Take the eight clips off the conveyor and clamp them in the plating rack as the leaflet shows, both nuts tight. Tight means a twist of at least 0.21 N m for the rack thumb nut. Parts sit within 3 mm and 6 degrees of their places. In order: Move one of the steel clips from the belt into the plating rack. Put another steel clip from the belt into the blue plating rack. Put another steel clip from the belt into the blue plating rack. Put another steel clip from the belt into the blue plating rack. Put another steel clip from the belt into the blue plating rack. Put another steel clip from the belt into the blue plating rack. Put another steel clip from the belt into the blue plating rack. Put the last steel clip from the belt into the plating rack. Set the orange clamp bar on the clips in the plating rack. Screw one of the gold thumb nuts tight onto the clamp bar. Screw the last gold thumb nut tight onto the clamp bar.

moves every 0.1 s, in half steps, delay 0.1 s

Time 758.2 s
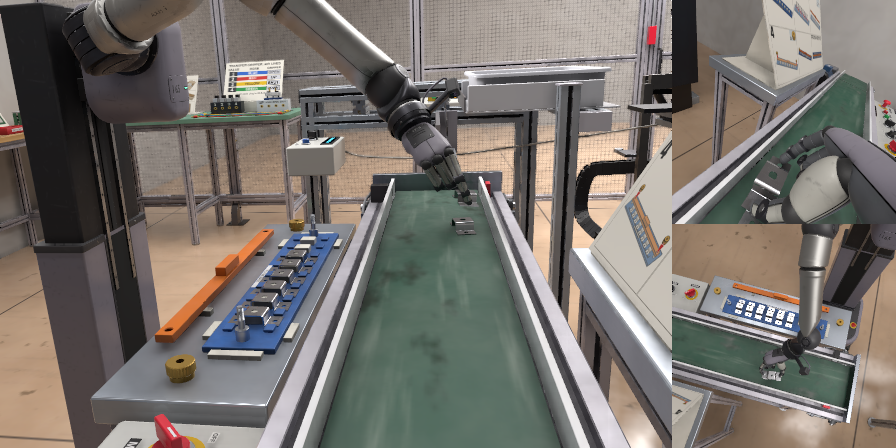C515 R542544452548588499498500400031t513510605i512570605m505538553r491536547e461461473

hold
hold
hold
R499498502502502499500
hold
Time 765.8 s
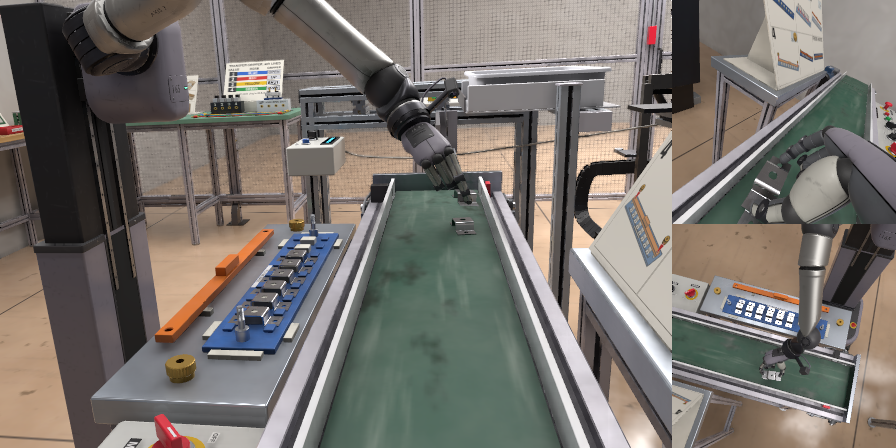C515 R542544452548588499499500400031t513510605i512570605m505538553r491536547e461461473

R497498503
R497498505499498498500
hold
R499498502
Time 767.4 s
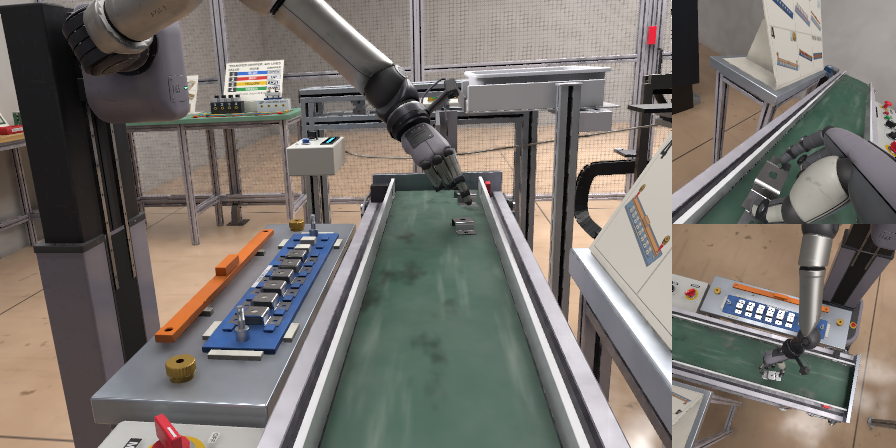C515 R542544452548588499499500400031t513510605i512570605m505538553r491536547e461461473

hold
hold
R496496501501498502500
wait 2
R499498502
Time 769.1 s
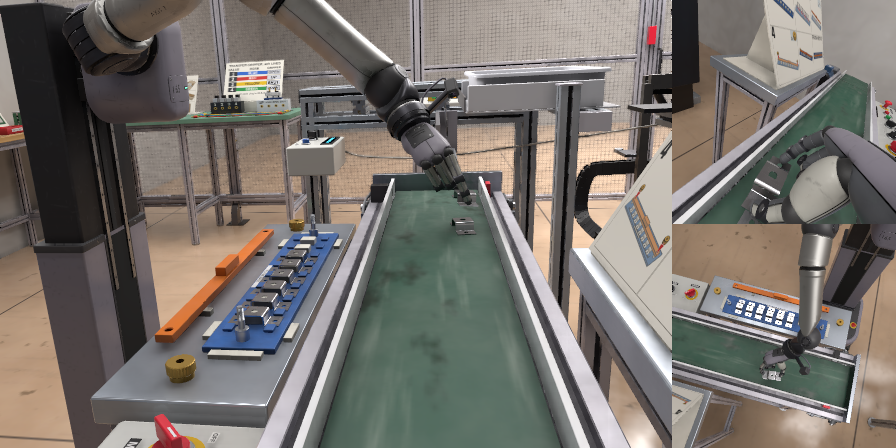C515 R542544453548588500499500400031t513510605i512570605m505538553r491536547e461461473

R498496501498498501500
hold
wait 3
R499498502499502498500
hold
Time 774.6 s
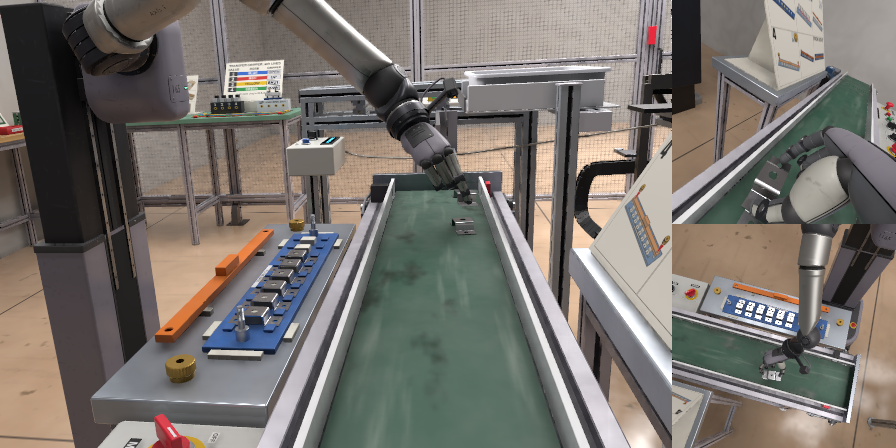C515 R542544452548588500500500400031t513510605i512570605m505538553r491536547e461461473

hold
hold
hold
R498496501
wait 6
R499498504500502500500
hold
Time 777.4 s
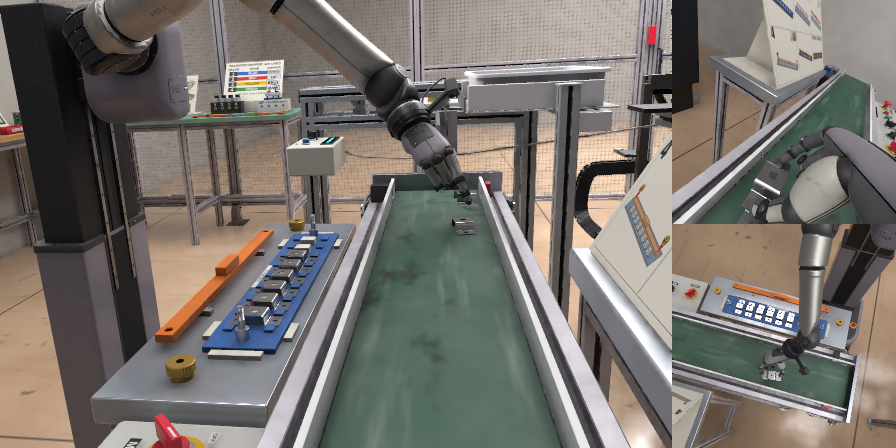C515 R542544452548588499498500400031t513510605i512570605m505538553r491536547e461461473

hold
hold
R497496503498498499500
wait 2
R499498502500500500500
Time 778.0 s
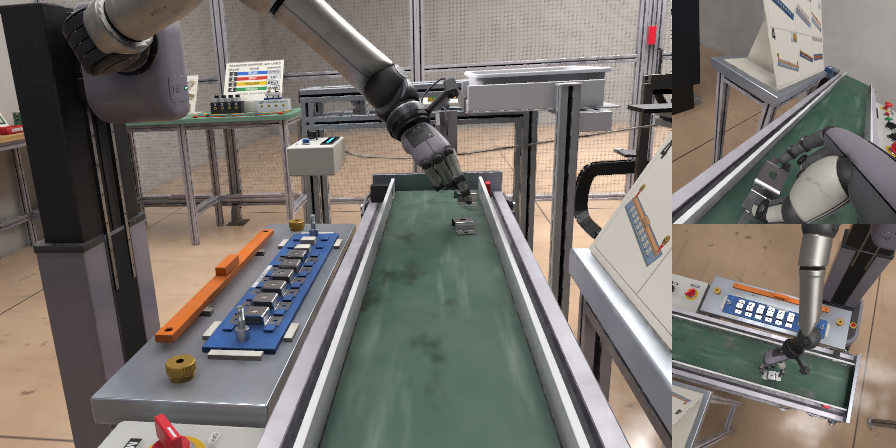C515 R542544452548588499499499400031t513510605i512570605m505538553r491536547e461461473

hold
hold
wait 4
R497498503501500502500
hold
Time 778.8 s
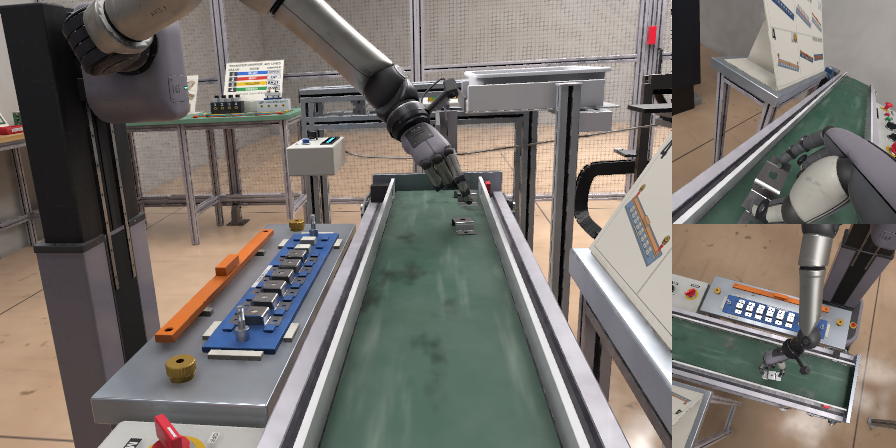C515 R542544452548588499499499400031t513510605i512570605m505538553r491536547e461461473

hold
hold
R501496502499502498500
R501496502499504498500
hold
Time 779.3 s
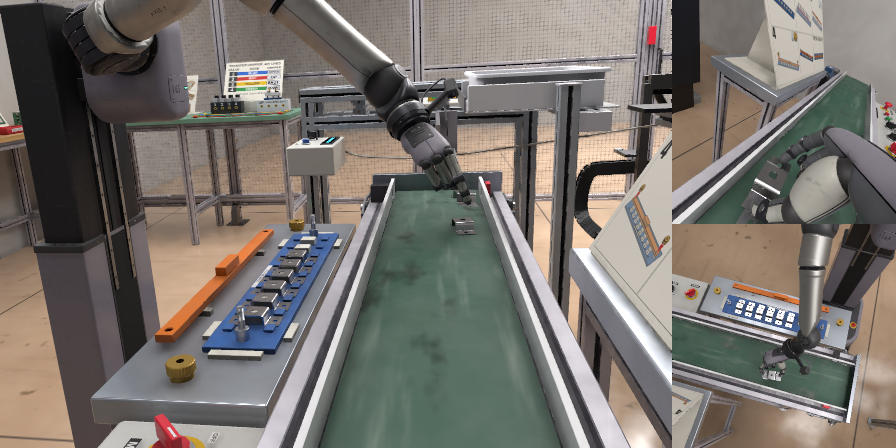C515 R542544452548588499499500400031t513510605i512570605m505538553r491536547e461461473

hold
hold
R499498502500498500500
R499498502500496500500
hold
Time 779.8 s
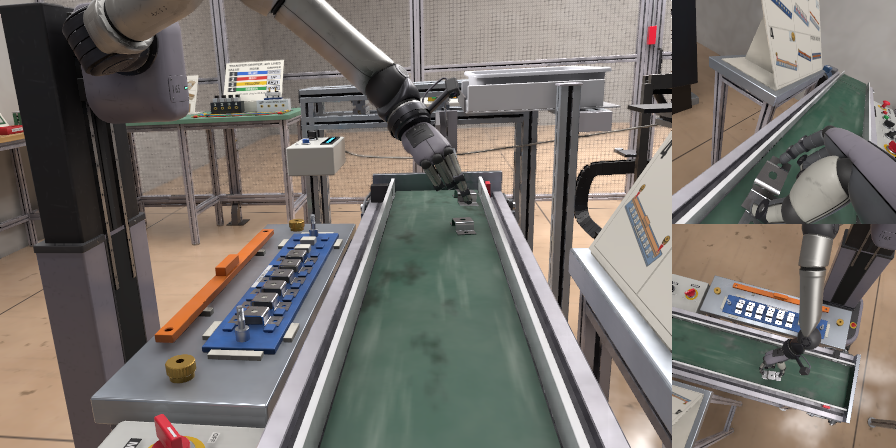C515 R542544452548588499498500400031t513510605i512570605m505538553r491536547e461461474

hold
hold
hold
R497498503
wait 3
R498496501500498500500
hold
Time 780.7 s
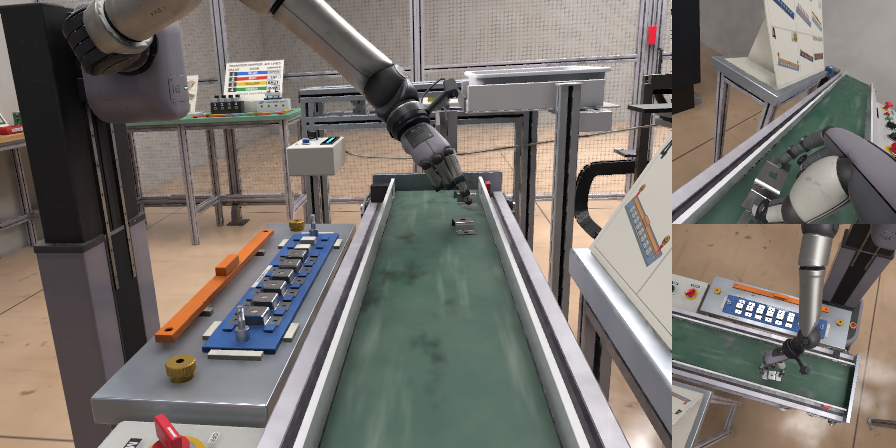C515 R542544452548588499499500400031t513510605i512570605m505538553r491536547e461461473

R496496501500498500500
R497498503
hold
hold
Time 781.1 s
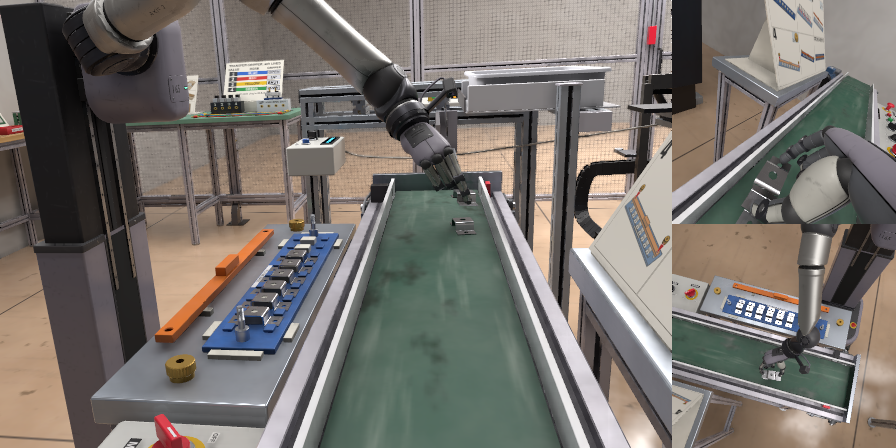C515 R542544452548588500500500400031t513510605i512570605m505538553r491536547e461461473

hold
hold
R501498504
hold
hold
R499496502
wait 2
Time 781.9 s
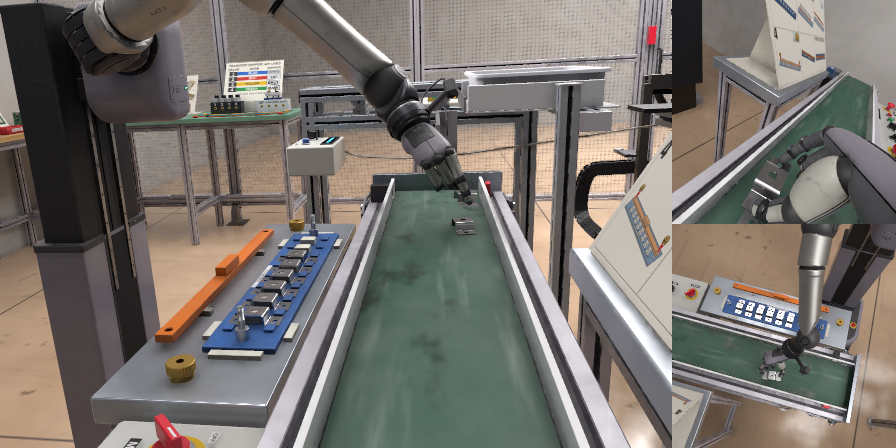C515 R542544452548588500501500400031t513510605i512570605m505538553r491536547e461461473

R499498502500502500500
R499498502500506500500
hold
hold
hold
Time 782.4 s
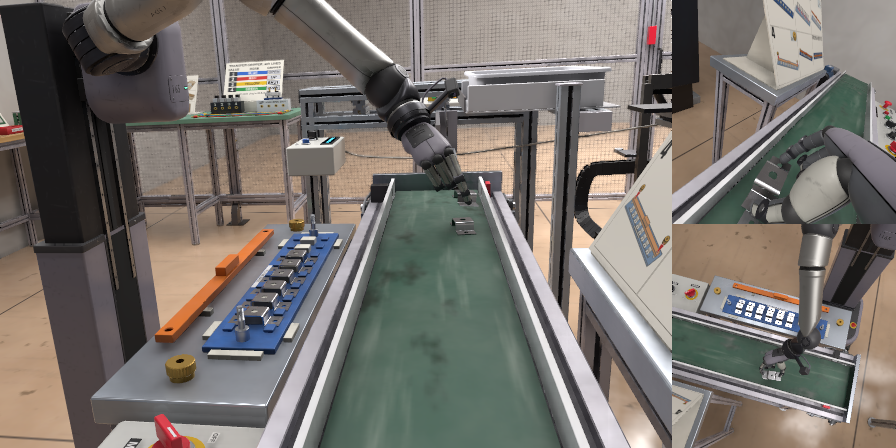C515 R542544452548588499498500400031t513510605i512570605m505538553r491536547e461461473

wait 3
R497496503499498498500
hold
hold
R499498502
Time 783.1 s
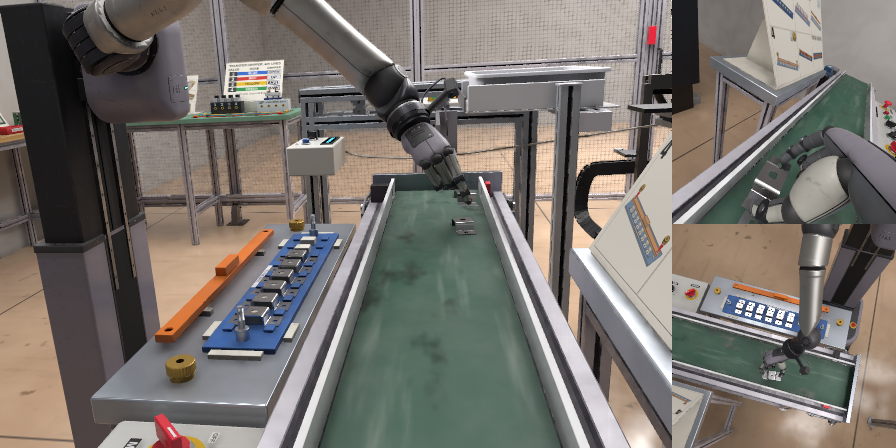C515 R542544453548588499499500400031t513510605i512570605m505538553r491536547e461461473

hold
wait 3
R499496502500498500500
hold
hold
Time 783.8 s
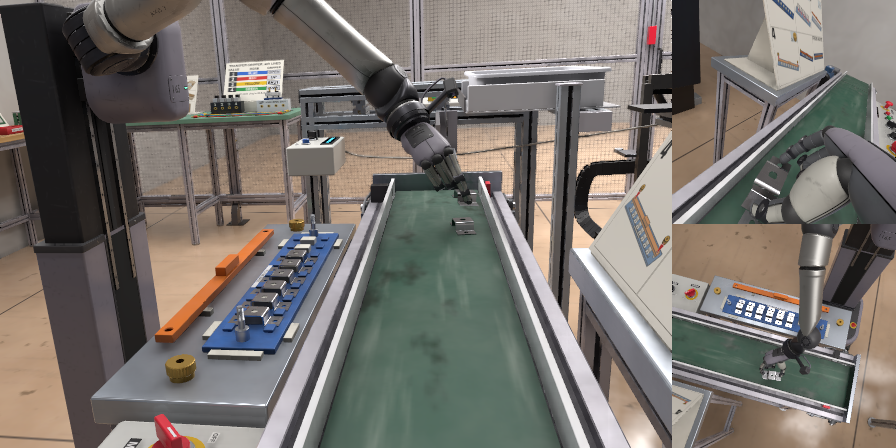C515 R542544453548588500499500400031t513510605i512570605m505538553r491536547e461461473

hold
hold
R499498502499502502500
hold
R499498502500502500500
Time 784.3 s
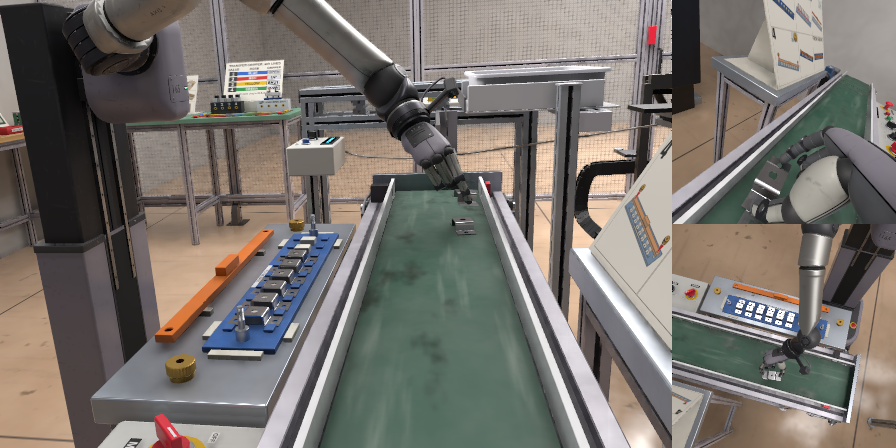C515 R542544452548588499499500400031t513510605i512570605m505538553r491536547e461461473

hold
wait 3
R497498503
hold
hold
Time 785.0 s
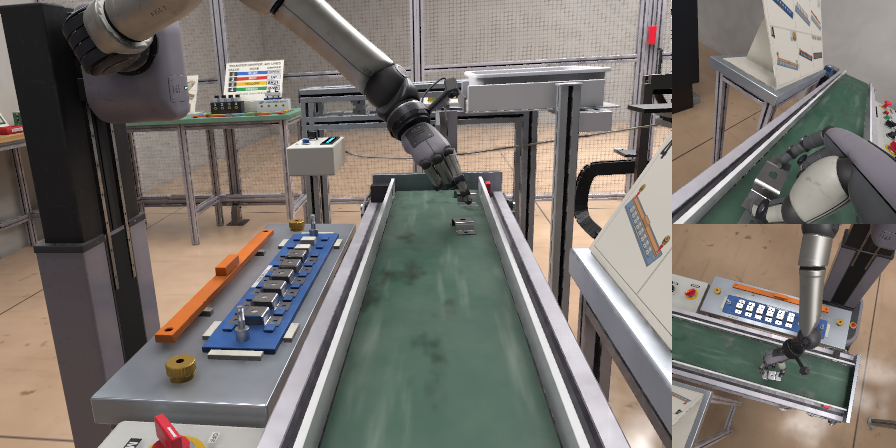C515 R542544453548588499498500400031t513510605i512570605m505538553r491536547e461461473

hold
hold
R500498500498498501500
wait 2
R499496502
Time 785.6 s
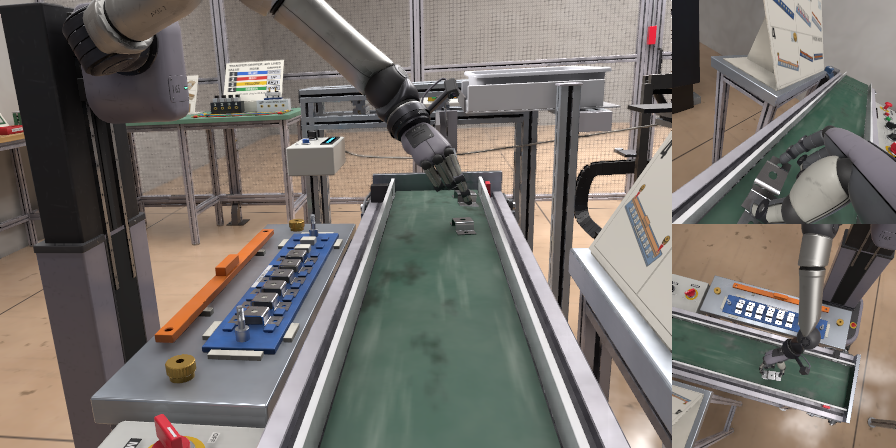C515 R542544452548588499499499400031t513510605i512570605m505538553r491536547e461461473

hold
hold
hold
R497498505
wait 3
R499496502502500499500
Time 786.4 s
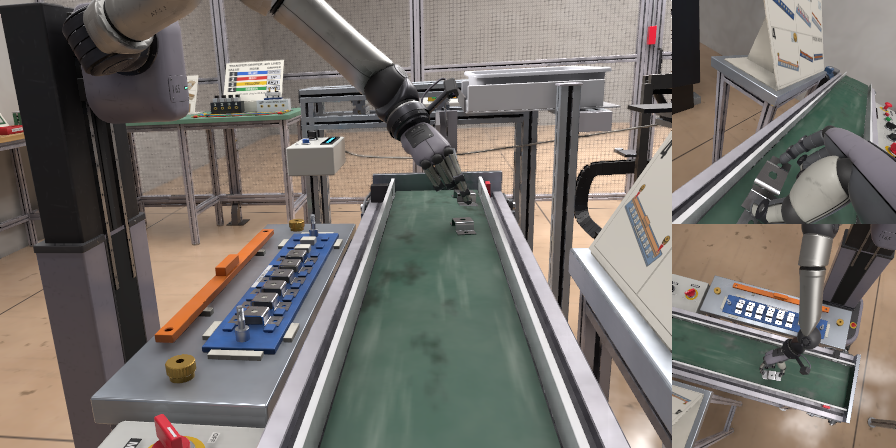C515 R542544453548588499499499400031t513510605i512570605m505538553r491536547e461461473

hold
R498496501
hold
hold
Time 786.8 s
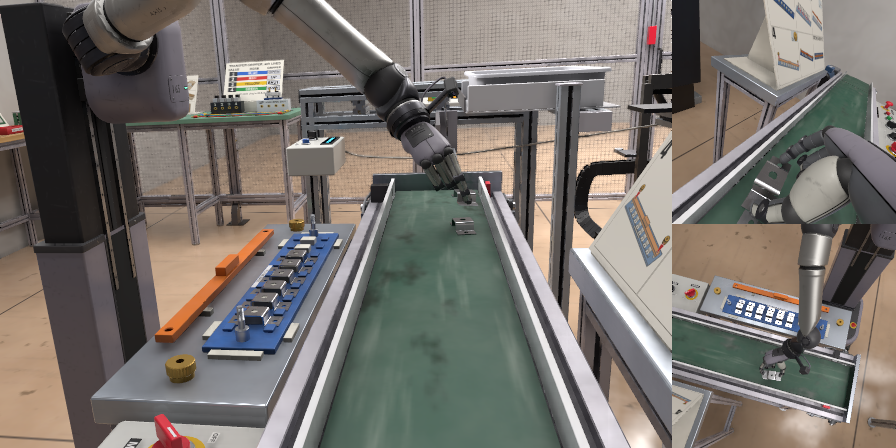C515 R542544452548588500499500400031t513510605i512570605m505538553r491536547e461461473

R499498502
hold
hold
R499498502500502500500
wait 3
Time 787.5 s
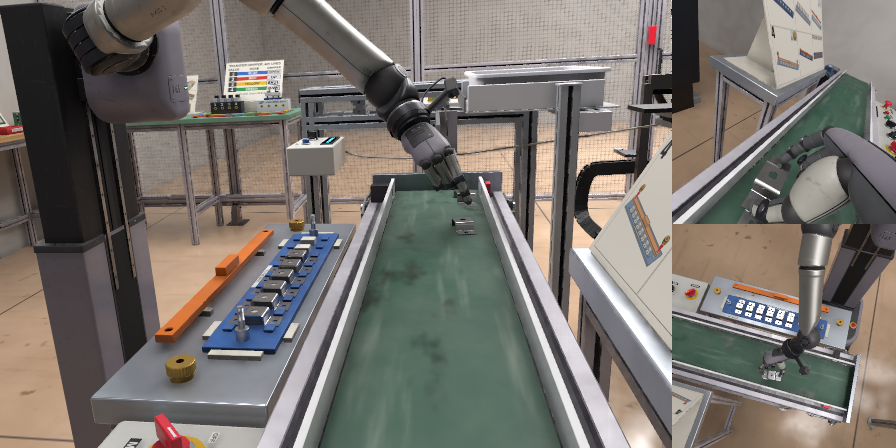C515 R542544452548588500499500400031t513510605i512570605m505538553r491536547e461461473

R499498504498500499500
hold
hold
hold
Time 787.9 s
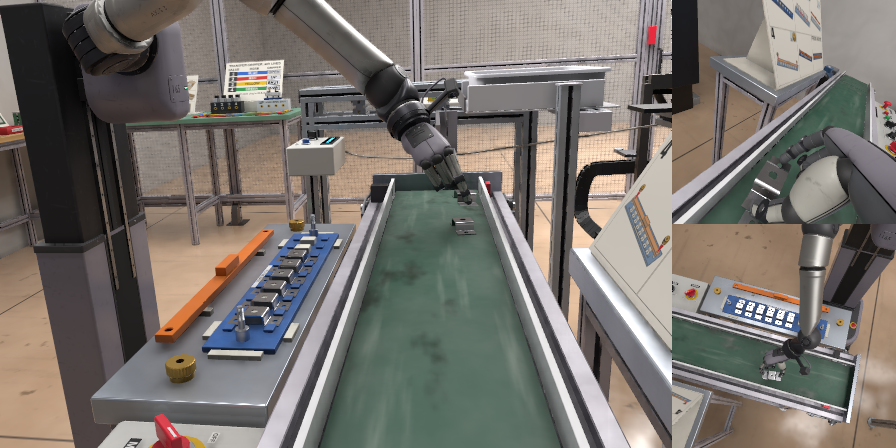C515 R542544453548588499498500400031t513510605i512570605m505538553r491536547e461461474

hold
hold
hold
R498496501500498500500
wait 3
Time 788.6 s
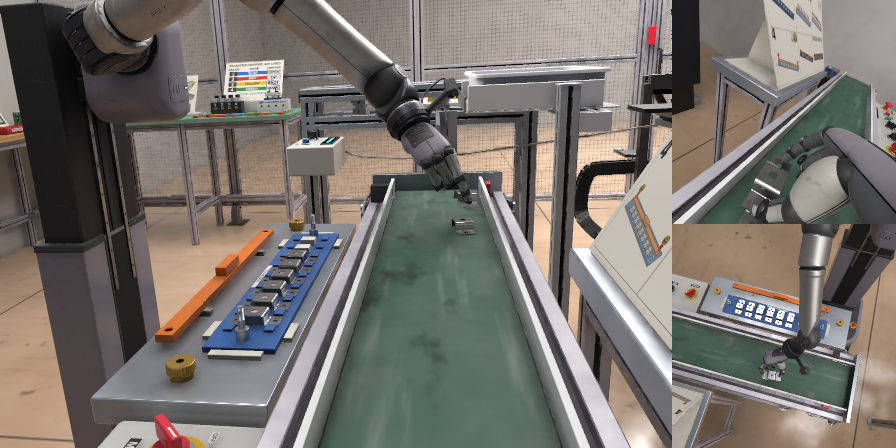C515 R542544452548588499499500400031t513510605i512570605m505538553r491536547e461461473

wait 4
R497498503
hold
hold
R499498502
hold
hold
R499498502501500502500
hold
hold
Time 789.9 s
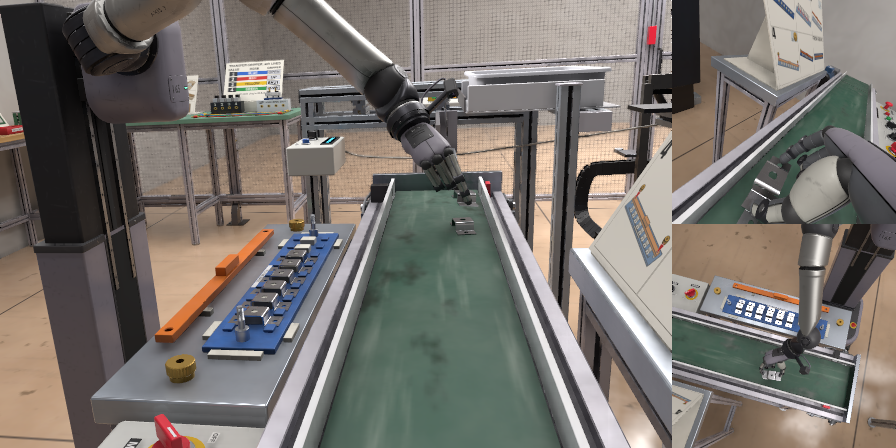C515 R542544452548588500499500400031t513510605i512570605m505538553r491536547e461461473

hold
hold
hold
R499496502499500498500
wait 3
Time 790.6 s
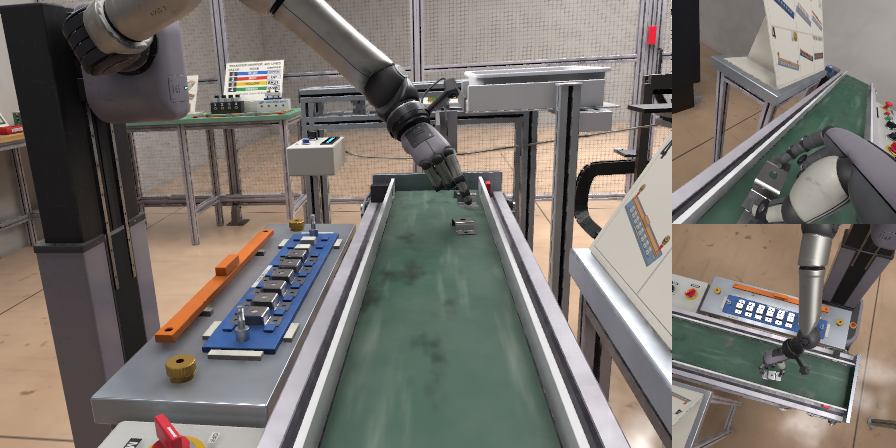C515 R542544452548588500499500400031t513510605i512570605m505538553r491536547e461461473

hold
R499498502500502500500
hold
hold
hold
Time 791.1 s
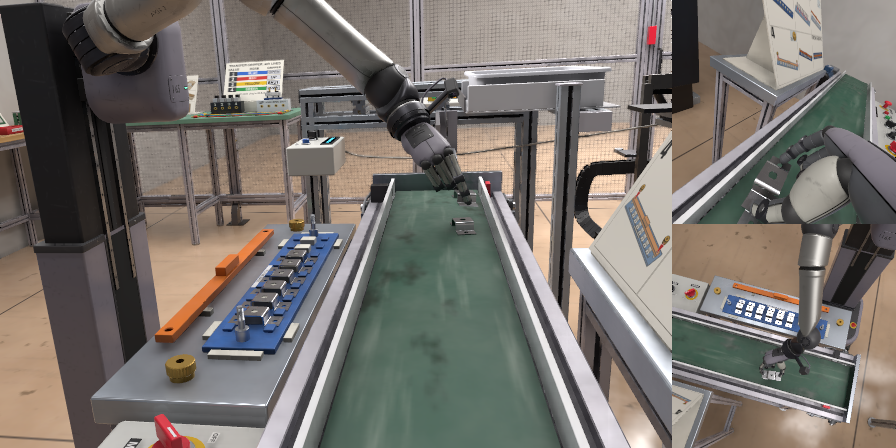C515 R542544452548588499498500400031t513510605i512570605m505538553r491536547e461461473

R499496504500498500500
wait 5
R498498501
hold
hold
hold
hold
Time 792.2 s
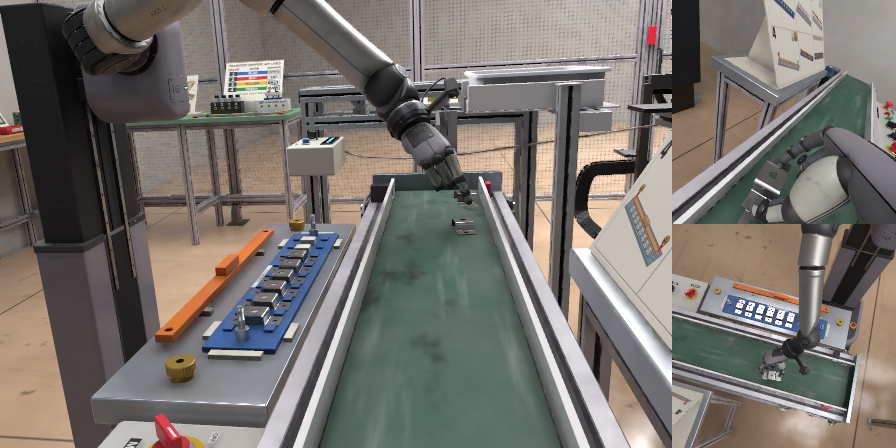C515 R542544452548588500499500400031t513510605i512570605m505538553r491536547e461461473

R497498503499498498500
hold
hold
hold
R499496502498502501500
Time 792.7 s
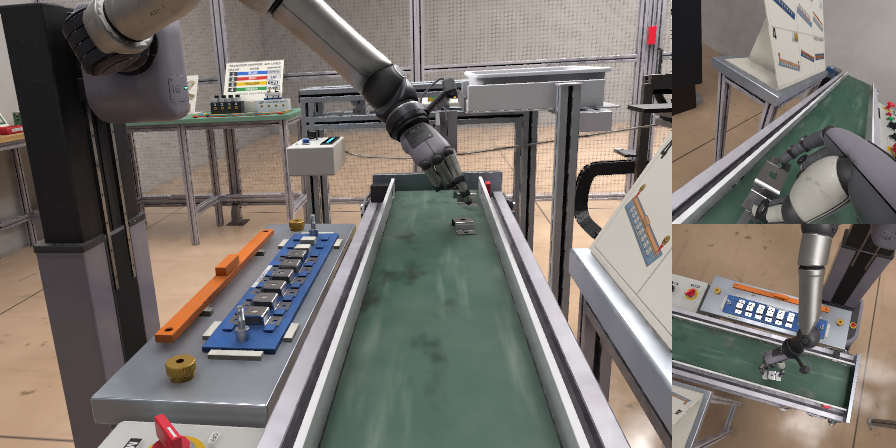C515 R542544452548587500500500400031t513510605i512570605m505538553r491536547e461461473

R501496504498504501500
hold
R499498504500502500500
hold
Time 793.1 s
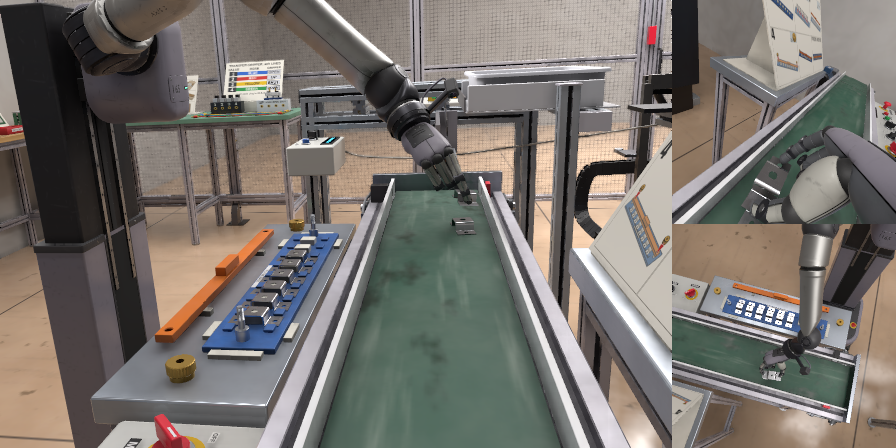C515 R542544452548588499498499400031t513510605i512570605m505538553r491536547e461461474

hold
R497498503500498500500
R497498503500494500500
hold
hold
